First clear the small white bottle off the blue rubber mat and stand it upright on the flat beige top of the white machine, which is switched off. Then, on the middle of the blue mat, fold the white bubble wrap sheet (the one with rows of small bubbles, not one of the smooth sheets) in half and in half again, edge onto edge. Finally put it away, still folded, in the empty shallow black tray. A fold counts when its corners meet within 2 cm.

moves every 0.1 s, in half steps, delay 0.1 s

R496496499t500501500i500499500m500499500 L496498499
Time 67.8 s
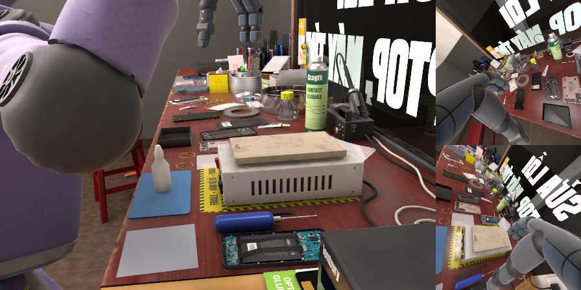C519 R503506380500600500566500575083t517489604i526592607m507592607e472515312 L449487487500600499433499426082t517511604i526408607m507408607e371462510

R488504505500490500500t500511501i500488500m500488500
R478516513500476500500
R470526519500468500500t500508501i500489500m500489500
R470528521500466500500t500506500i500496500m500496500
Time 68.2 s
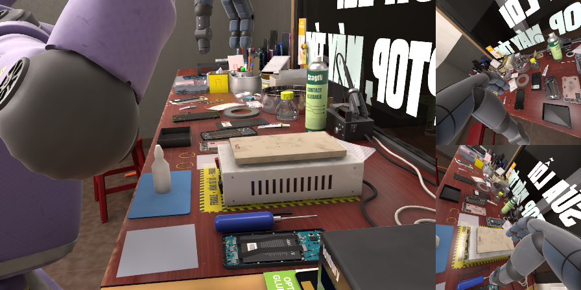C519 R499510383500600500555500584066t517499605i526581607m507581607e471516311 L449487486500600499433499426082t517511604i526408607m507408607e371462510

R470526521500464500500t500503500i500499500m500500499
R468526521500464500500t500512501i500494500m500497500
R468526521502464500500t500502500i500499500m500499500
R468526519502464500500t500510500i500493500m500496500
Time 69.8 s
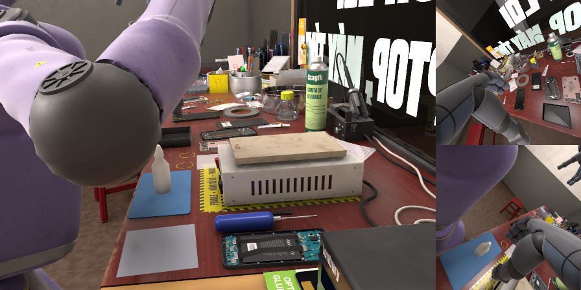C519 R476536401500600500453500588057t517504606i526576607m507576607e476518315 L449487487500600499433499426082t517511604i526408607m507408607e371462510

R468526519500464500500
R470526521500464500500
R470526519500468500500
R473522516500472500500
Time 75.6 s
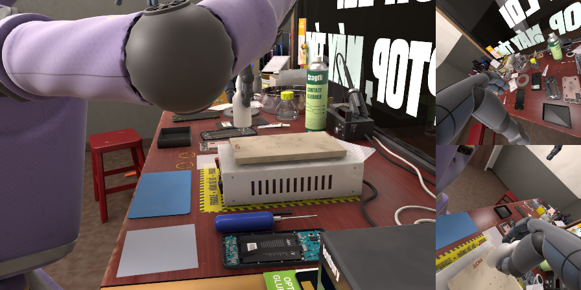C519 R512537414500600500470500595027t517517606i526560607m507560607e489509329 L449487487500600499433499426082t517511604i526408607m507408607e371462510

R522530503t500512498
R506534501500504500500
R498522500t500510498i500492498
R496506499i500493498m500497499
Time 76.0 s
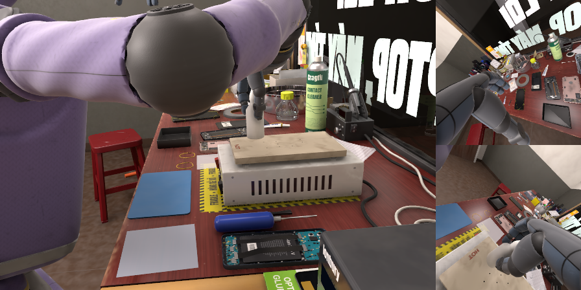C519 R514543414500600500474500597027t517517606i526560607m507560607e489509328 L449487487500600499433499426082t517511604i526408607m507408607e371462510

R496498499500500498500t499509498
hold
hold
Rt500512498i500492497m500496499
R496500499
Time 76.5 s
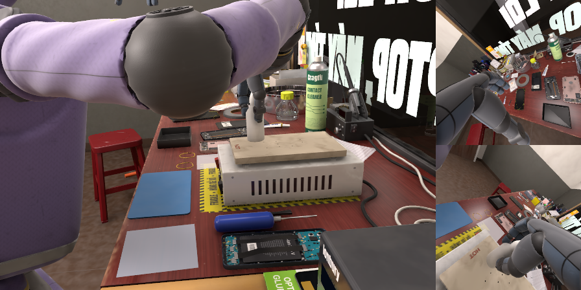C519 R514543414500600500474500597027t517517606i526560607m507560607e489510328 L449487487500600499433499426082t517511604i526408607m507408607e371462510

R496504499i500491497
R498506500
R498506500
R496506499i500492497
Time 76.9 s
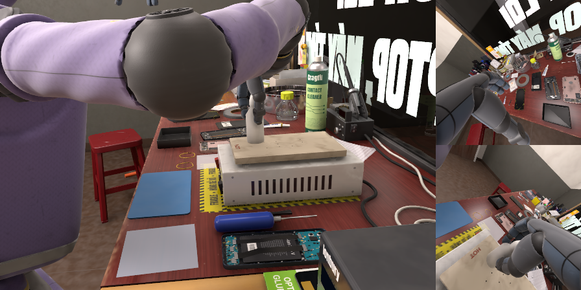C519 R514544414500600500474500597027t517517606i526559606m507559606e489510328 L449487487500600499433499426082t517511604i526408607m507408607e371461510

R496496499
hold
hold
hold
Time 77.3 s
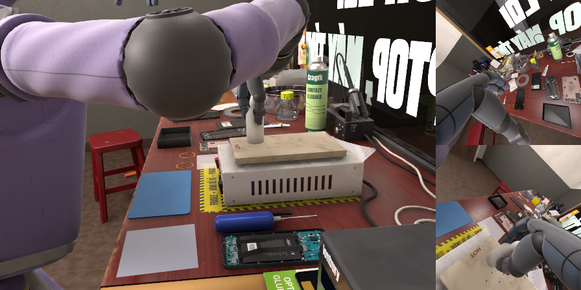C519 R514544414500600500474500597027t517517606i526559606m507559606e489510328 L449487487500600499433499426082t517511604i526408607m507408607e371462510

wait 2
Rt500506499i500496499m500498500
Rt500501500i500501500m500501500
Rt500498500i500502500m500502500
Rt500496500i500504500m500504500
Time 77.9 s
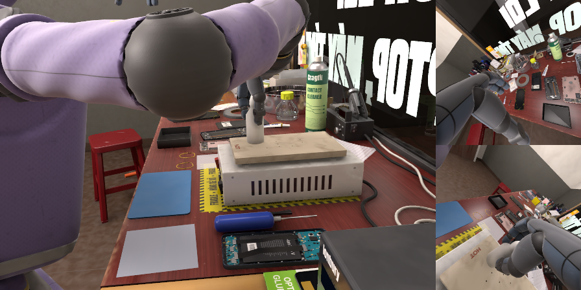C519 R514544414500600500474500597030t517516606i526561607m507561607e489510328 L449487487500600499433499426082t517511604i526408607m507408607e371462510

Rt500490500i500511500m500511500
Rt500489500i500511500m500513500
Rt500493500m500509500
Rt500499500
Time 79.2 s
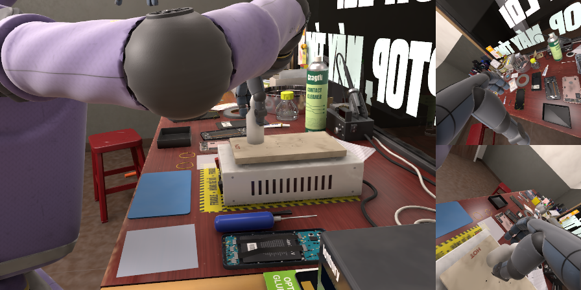C519 R514542414500600500474500597050t517507606i526573607m507573607e489509329 L449487487500600499433499426082t517511604i526408607m507408607e371462510

R502420500500502500500
R509432504500510500500
R519458507500524500500
R527480509500534500500
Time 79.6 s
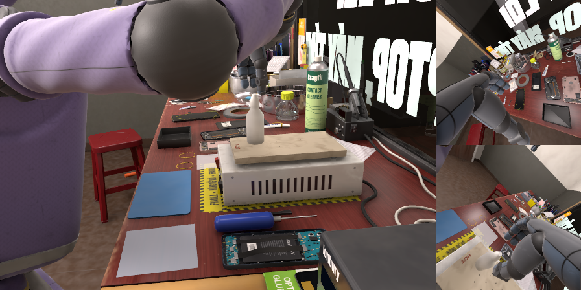C519 R517527415500600500483500598050t517507606i526573607m507573607e491505331 L449487487500600499433499426082t517511604i526408607m507408607e371461510

R531488510500536500500
R531492510500536500500
R531492510500536500500
R533492510500538500500
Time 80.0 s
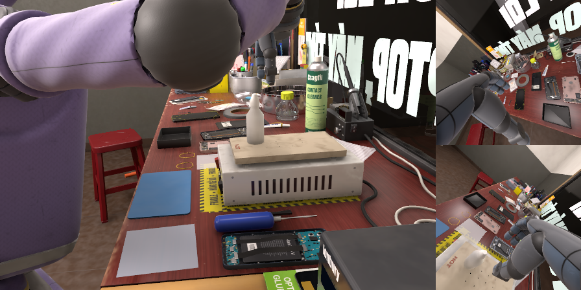C519 R523526417500600500506500600050t517507606i526573607m507573607e491504332 L449487487500600499433499426082t517511604i526408607m507408607e371462510

R533490510500538498500
R533490510500536498500
R531492510500536500500
R531492510500536500500
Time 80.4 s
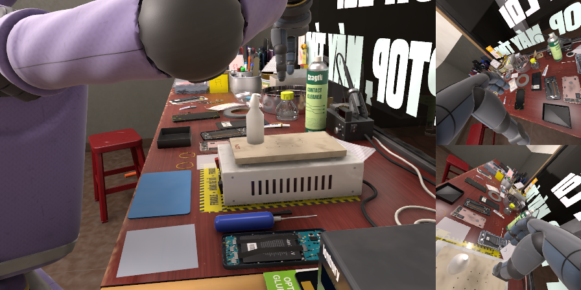C519 R531524419500600500534500594050t517507606i526573607m507573607e492501334 L449487487500600499433499426082t517511604i526408607m507408607e371462510

R533490510500536498500
R531490510500536498500
R529492509500534500500
R521494505500526500500
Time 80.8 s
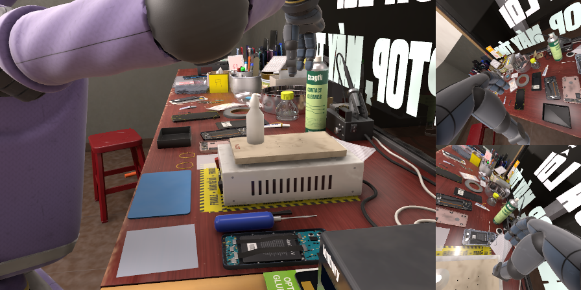C519 R539523421500600500560500580050t517507606i526573607m507573607e494497337 L449487487500600499433499426082t517511604i526408607m507408607e371462510

R510496502
hold
hold
hold
hold
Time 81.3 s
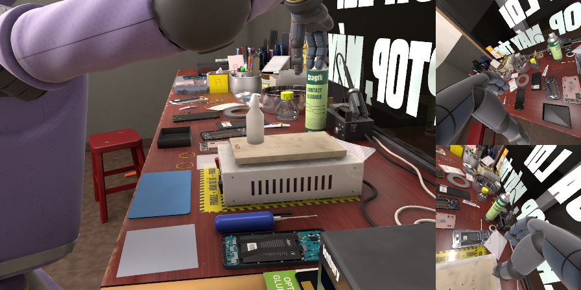C519 R541523422500600500564500577050t517507606i526573607m507573607e494496338 L449487487500600499433499426082t517511604i526408607m507408607e371461510

hold
R494496499
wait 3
R496494499e504504507 L498502500e513520507
Re506512508 L498510501e531550518
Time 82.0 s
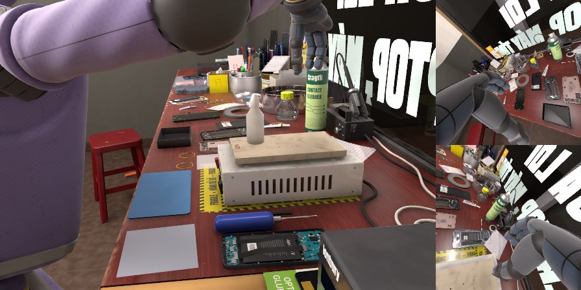C519 R540523422500600501564500577050t517507606i526573607m507573607e494497338 L449487487500600499433500425082t517511604i526408607m507408607e372463510

Re508518510 L500522502e542576523
Re508522510 L498528501e547584520
R498496500e509524513 L496526499500500502500e546582516
Re508520510 L495518497e539568508
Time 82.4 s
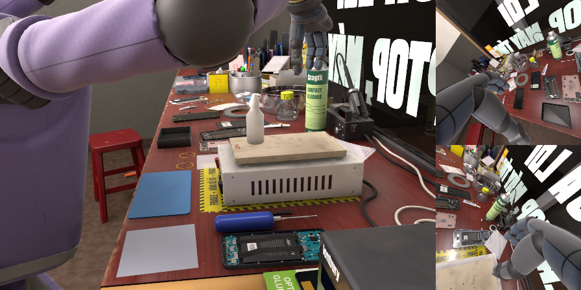C519 R541523422500600500564500577050t517507606i526573607m507573607e495502339 L449493487500600499433499425082t517511604i526408607m507408607e381479514

R496498499e506512510 L495510495e521540505
L495502497500500498500
hold
R496496499
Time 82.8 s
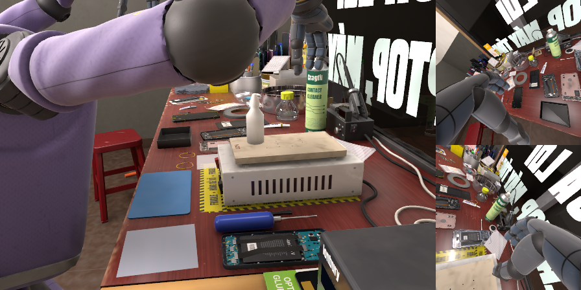C519 R540523422500600501564500577050t517507606i526573607m507573607e496504339 L449494487500600499433500425082t517511604i526408607m507408607e383484515

hold
hold
R516502516498500500500i500499500m500499500
R539508532t500504500i500496500m500498500
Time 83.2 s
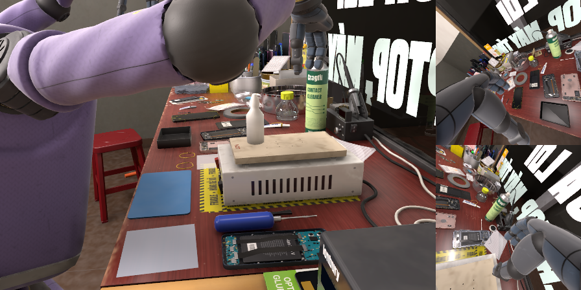C519 R541523422500600500564500577050t517507606i526573607m507573607e496503341 L449495487500600499433499425082t517511604i526408607m507408607e383484515

R555518545t500502500i500498500
R562526548500502500500t500505500i500496500m500498500
R563542545t499500500i500500499m500500499
R557556537i500501500m500501500
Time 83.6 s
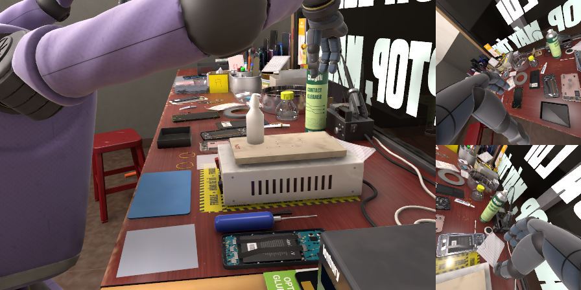C519 R554528432499600499565501576044t517510606i526570607m507570607e501497353 L449495487500600499433499425082t517511604i526408607m507408607e383484515

R550568529500500498500i500501500m500501500
R546572524e520522550
R542572521e516528551
R538566520e516528551
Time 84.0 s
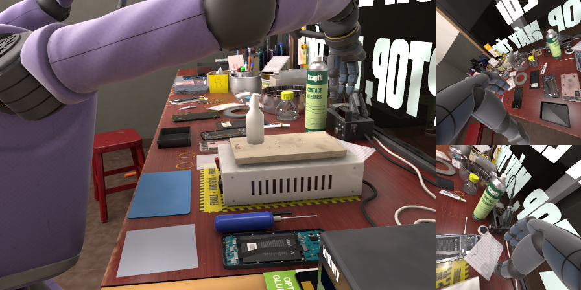C519 R566546438499600499564501576046t516510606i526571606m507571606e504501363 L449495487500600499433499425082t517511604i526408607m507408607e383484515

R527548515
R518534511
R507514506
R500502500
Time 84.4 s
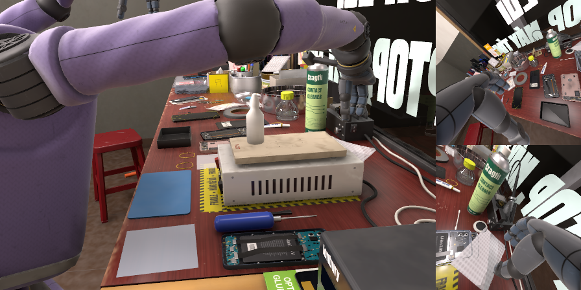C519 R571554441500600499564501576046t516509606i526571606m507571606e506504369 L449495487500600499433499425082t517511604i526408607m507408607e383484515

hold
hold
R503524505500502500500e503506521
R510550511e505514536
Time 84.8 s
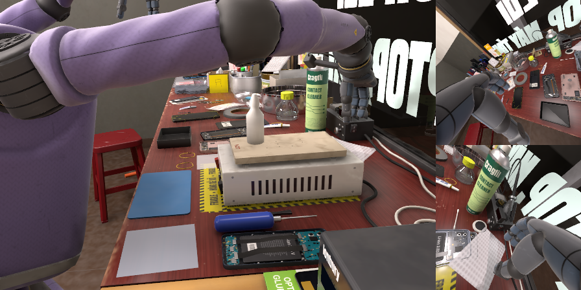C519 R572556441500600500565500576046t516509606i526571606m507571606e506504370 L449494487500600499433500425082t517511604i526408607m507408607e383484515

R511562513500502500500e505514545
R508560508500502498500
R503550505
R498540501e502516523
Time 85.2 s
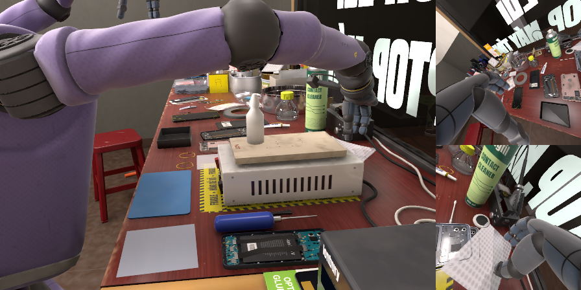C519 R574569444500600500566500575046t516509606i526571606m507571606e507508376 L449495487500600499433499425082t517511604i526408607m507408607e383484515

R496520499500502500500
R496504499
hold
hold
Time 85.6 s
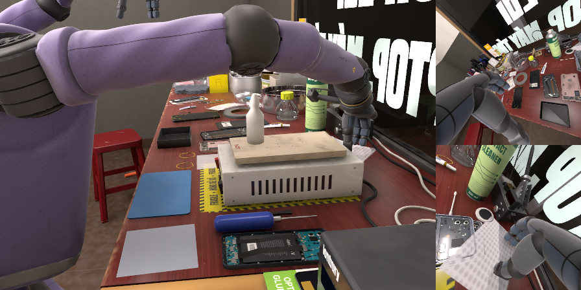C519 R575573444500600500566500575046t516509606i526571606m507571606e507508377 L449495487500600499433499425082t517511604i526408607m507408607e383484515

hold
R496500499
R494504499
R494506499
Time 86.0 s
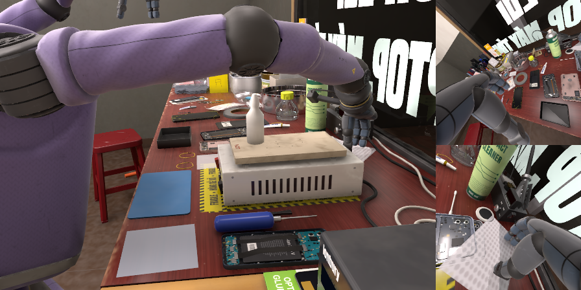C519 R574574444500600500566500575046t516509606i526571606m507571606e507508378 L449495487500600499433499425082t517511604i526408607m507408607e383484515

R496506499
R496506501
R496506501
R494508499
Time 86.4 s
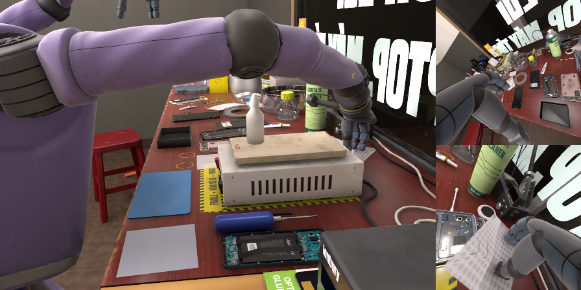C519 R574576444500600500566500575046t516509606i526571606m507571606e507509378 L449495487500600499433499425082t517511604i526408607m507408607e383484515

R496496499
hold
hold
Rt501500500
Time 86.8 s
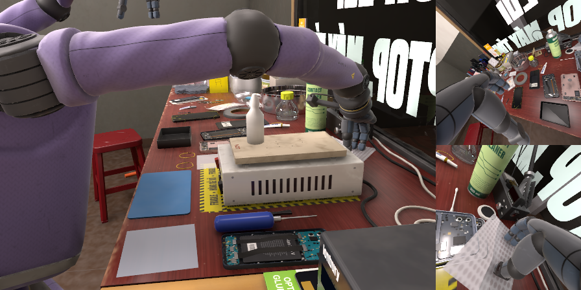C519 R574576444500600500566500575046t516509606i526571606m507571606e507509378 L449495487500600499433499425082t517511604i526408607m507408607e383484515

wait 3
R496500499
R496502499
R494504499
R494506499
hold
hold
Rt500505500i500495500m500495500
hold
hold
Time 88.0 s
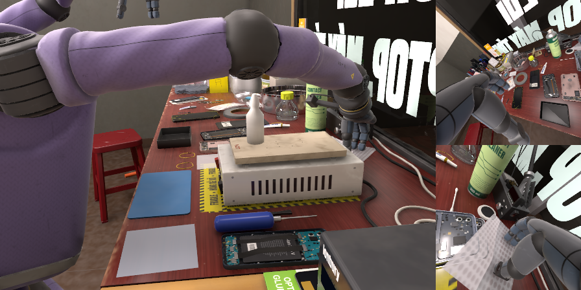C519 R574576444500600500566500575043t516510606i526568606m507568606e507509378 L449495487500600499433499425082t517511604i526408607m507408607e383484515

R497506497i500495500m500495500
Rt501504500i500495500m500495500
Rt501504500i500495500m500495500
Rt501499500i500495500m500495500
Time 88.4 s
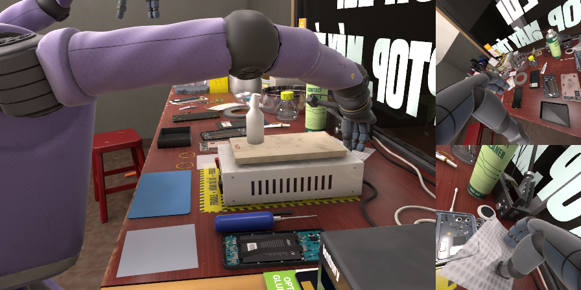C519 R575576444500600500566500575037t516511606i526564606m507564606e507510378 L449495487500600499433499425082t517511604i526408607m507408607e383484515

Ri500495500m500495500
Ri500495500m500495500
Ri500495500m500495500
Ri500496500m500496500
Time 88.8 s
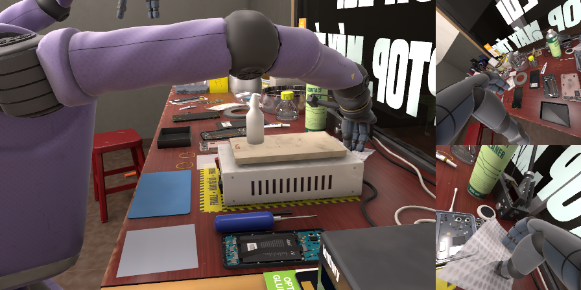C519 R575576444500600500566500575032t517511606i526558606m507558606e507510378 L449495487500600499433499425082t517511604i526408607m507408607e383484515

R493508496i500496500m500496500
Ri500496500m500496500
Ri500496500m500496500
Ri500496500m500496500
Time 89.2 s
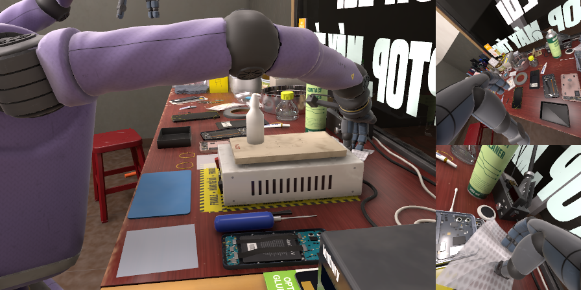C519 R575576444500600500566500575027t516511606i526554606m507554606e507510378 L449495487500600499433499425082t517511604i526408607m507408607e383484515

R495506497i500496501m500496501
Ri500496501m500496501
R495508497i500496500m500496500
Ri500495500m500495500
Ri500495500m500495500
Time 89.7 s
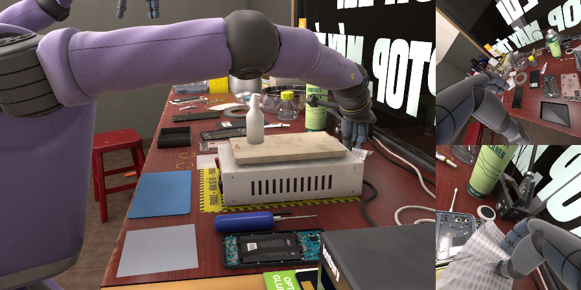C519 R575576444500600500566500575021t517510606i526547606m507547606e507510378 L449495487500600499433499425082t517511604i526408607m507408607e383484515

Ri500496500m500496500
R495506497i500496500m500496500
Rt500508500i500499500m500501500
R495508497t501522496i500491495m500496498
Rt502534491i500484490m500492495
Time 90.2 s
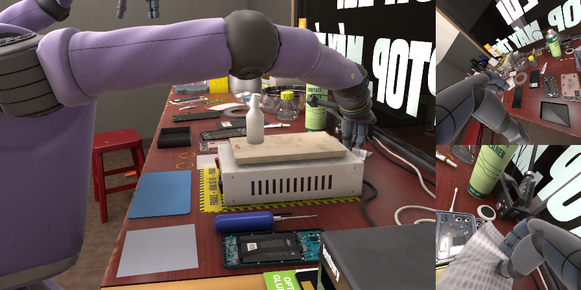C519 R574576444500600500566500575012t517515606i526542606m507542606e507510378 L449494487500600499433499425082t517511604i526408607m507408607e383484515

Rt504537487i500480487m500489494
R496504499t503527489i500483489m500492496
hold
Rt504527489i500483489m500491496
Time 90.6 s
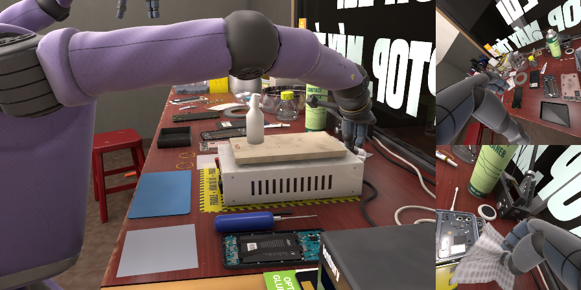C519 R574576444500600500566500575000t517527604i526537604m507537604e507510378 L449495487500600499433499425082t517511604i526408607m507408607e383484515

R496506499
Rt504528488
Rt504529487
Ri500483488
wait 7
R496478499
